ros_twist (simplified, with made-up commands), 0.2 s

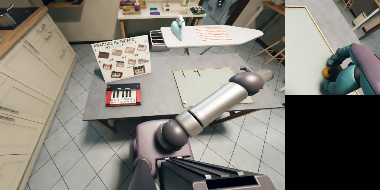R 402 -684 31, 0 1 -100, 50 -87 -1, 34, tips 15 22 124, 24 72 125, 6 72 125, -10 40 66, -21 39 60. Base. Head -4 60. Camera 8 145 667, 50 -4 -87, -8 -100 0

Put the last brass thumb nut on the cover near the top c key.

twist: {linear: {x: 0.000, y: 0.000, z: -0.007}, angular: {x: 0.00, y: 0.00, z: 0.00}}
gripper: {position: 0.021}
thumb: {thumb_x: 0.000, thumb_y: 0.011, thumb_z: -0.005}
index: {index_x: 0.000, index_y: -0.005, index_z: -0.002}
middle: {middle_x: 0.000, middle_y: -0.005, middle_z: -0.002}
ring: {ring_x: 0.000, ring_y: 0.000, ring_z: 0.000}
little: {little_x: 0.000, little_y: 0.000, little_z: 0.000}
cmd_vel: {linear: {x: 0.000, y: 0.000}, angular: {z: 0.00}}
head: {pan: 0.00, tilt: 0.00}
